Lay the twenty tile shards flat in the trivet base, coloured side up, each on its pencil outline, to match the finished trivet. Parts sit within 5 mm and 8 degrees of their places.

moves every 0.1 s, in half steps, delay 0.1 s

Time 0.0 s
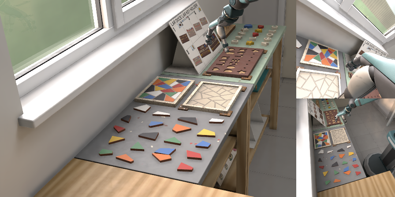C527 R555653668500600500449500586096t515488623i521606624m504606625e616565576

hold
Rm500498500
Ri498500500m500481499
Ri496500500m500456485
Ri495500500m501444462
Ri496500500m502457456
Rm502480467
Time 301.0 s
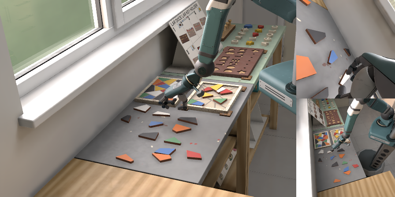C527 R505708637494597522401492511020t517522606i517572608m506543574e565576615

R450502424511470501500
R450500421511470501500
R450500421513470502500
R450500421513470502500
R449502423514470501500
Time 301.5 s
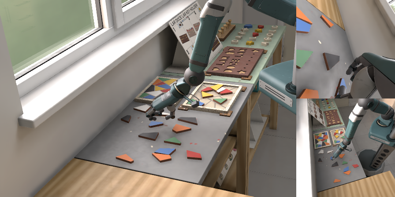C527 R491708617486594532402492481020t517522606i517572608m506543574e560579603

R449504420515470503500
R448502418514470504500
R446502417514470504500
R448502415514470504500
R448504415515470505500
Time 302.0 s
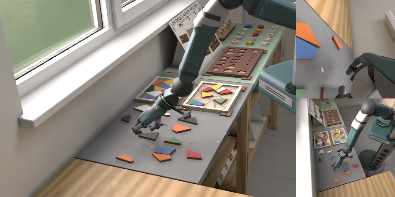C527 R476709596474589539412495453020t517522606i517572608m506543574e555584592

R448504418515472505500
R450508421512474505500
R455514430508480503500
R463518442505486503500
R479524463503492503500
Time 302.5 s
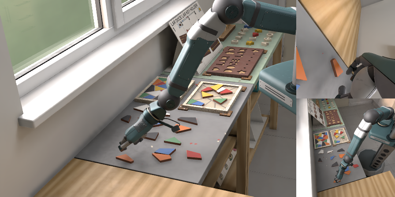C527 R461711576461582542426500432020t517522606i517572608m506543574e552594582

R491526484
R499516493
hold
R500500497500500500500
hold
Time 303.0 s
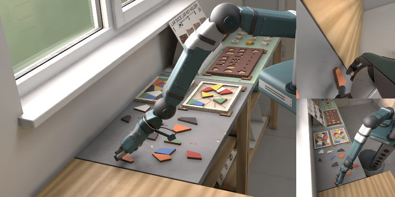C527 R458716571459581541429500430020t517522606i517572608m506543574e550600579

hold
hold
R502502499
R502506499
R502510499
R500510500
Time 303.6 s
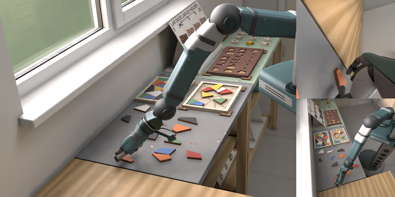C527 R458716571459581541429500430020t517522606i517572608m506543574e550600579

R500506500
R501506502
hold
R500504500
hold
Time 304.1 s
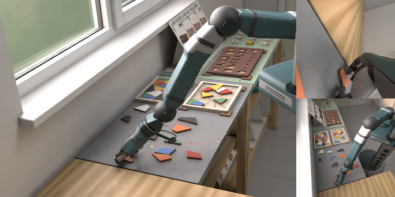C527 R458718571459581541429500430020t517522606i517572608m506543574e549602579

R502502499
R502502499
R500504500
hold
R500500500
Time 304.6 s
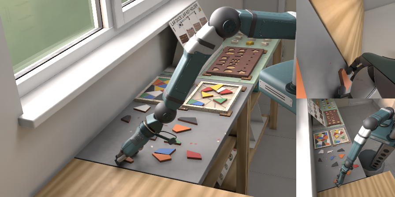C527 R458719571459581541429500430020t517522606i517571607m506543574e549603579

hold
hold
Ri499500501
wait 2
R501500502t501505500i501495500
hold
Ri501495500
Ri500495500
Rt500501500i500495500
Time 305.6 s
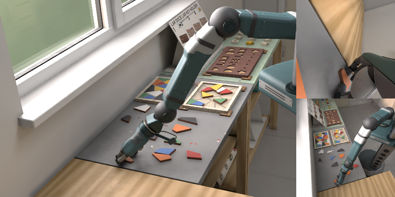C527 R458719571459581541429500430013t518527606i518566608m506543574e549602579

Ri501495500
Rt499500500i500499499
Rt500501499i501498498m500500497
Ri500498498
Rt500503499i500496499m500500497
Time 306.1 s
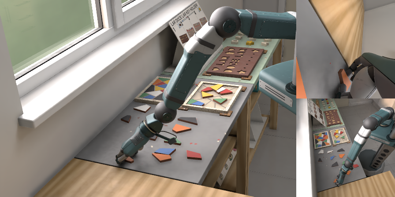C527 R458719571459581541429500430012t517527606i518565607m507543573e549602579

Rm500500497
Rt500502500m500500497
hold
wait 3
R498502501497502497500t501503499m500501499
R498502501495506494500
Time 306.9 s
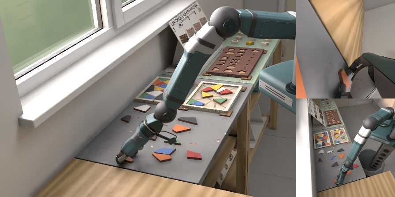C527 R459719571459582541429500430012t517527607i517565608m507543568e549602579

R500502503489510491500m500500499
R500502503487514488500m500500499
R501500504484518488500
R501500504484520488500
R501500504484520488500t500502499
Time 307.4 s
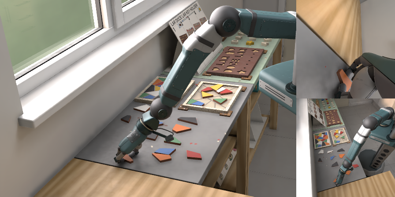C527 R459719571473589536420500439012t518527607i517565608m507544567e549602580

R501500504484520490500
R500500503484520490500m500500501
R500502503484522490500
R500502503485520492500
R498500501486518493500
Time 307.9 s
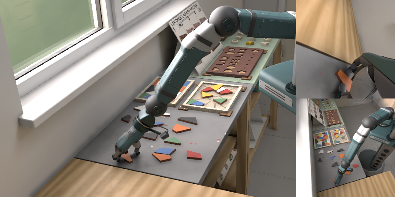C527 R460719571488596525410500456012t518527607i517565608m507544567e549602581

R498500501489516496500
R501502502492512497500
hold
R500500500
hold
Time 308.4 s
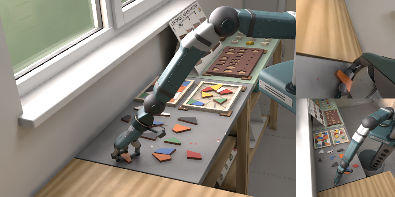C527 R460719571493598519406500465012t518528607i517565608m507544567e549603581

hold
R500500500497502500500
R500500500497504500500
R500500503497504500500
R500498503
R500496500
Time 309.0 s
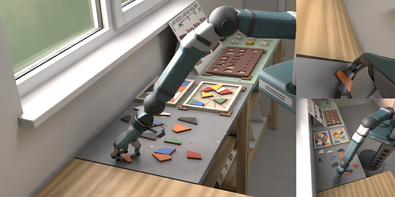C527 R460719571494598517405500468012t518528607i517565608m507544567e549603581

R500492500
R502488499
R501484502
R504482505
R508478512500502500500
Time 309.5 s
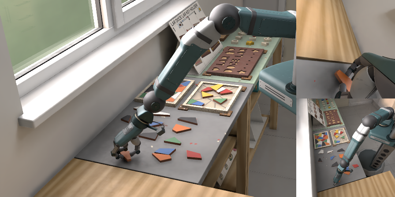C527 R460717571494598517405500468012t518528607i517565608m507544567e549601582

R513482521500504500500
R518486530500504500500
R521490537502506499500
R524492540500506500500
R528494545500508500500
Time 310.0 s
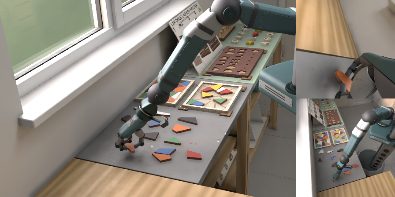C527 R464713579494598517404500472012t518528607i517564608m507544567e551594585

R530494550500508500500
R533496553502508499500
R534496555500510497500
R536498556499510498500
R534498558500510500500
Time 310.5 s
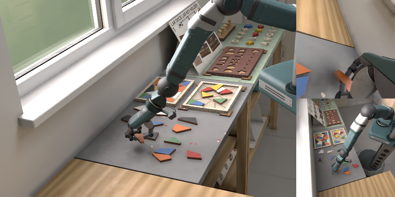C527 R473712592497598517402500480012t518528607i517564608m507544568e554588591

R537498558500510500500
R537498561500512500500
R535498559500512500500
R537500558502510499500
R535498559502510499500
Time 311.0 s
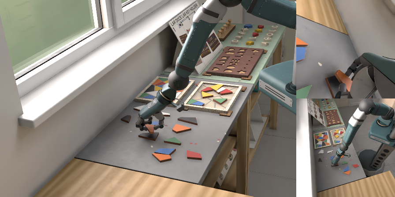C527 R483711607498598518400500490012t518528607i517564608m507544568e556583598

R537498558500512500500
R536498556500512500500
R537500558499512498500
R535500559500514500500
R535498559500512500500
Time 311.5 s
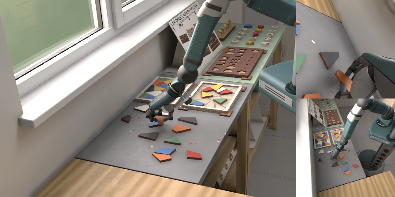C527 R493711622500598518400500501012t518528607i517564608m507544568e560580606

R535500559502512499500
R535500559502514499500
R538500559500514500500
R537498558500514500500
R537498558500514500500
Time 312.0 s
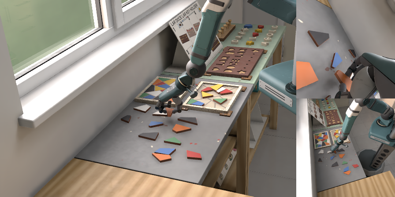C527 R503711638502598518401500514012t518528607i517564608m507544568e563578615

R535500559502514499500
R535500559502514499500
R537500561502514499500
R538500559502514499500
R537500558500514500500
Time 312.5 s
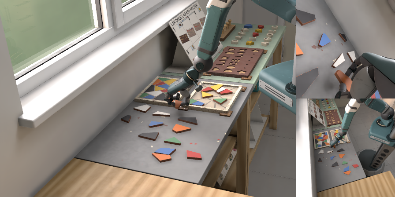C527 R512711653505598517404500527012t518528607i517564608m507544568e568577623

R537500558500514500500
R537500558500514500500
R538500559500514500500
R538500559502514499500
R538500559502514499500
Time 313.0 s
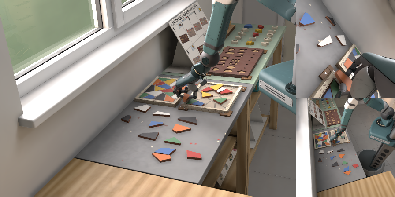C527 R522711668507598516408500539012t518528607i517564608m507544568e573577631

R537500558500514500500
R537500558500514500500
R537500558500514500500
R534500555500512500500
R532500552502512499500
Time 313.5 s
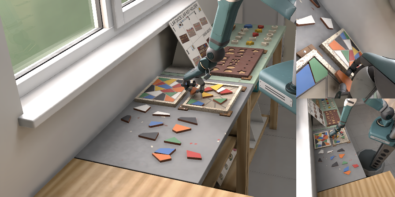C527 R532711684509598515414500551011t518528607i517564608m507544568e579578639

R531502548502510499500
R528502545500510500500
R524500540500510500500
R523500536500508500500
R521502530502506499500
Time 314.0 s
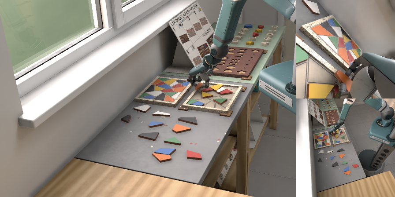C527 R539711695511598514419501559011t518528607i517564608m507544567e583579645

R517504525502506499500
R513506518
R509508511
R505504506501502502500
hold
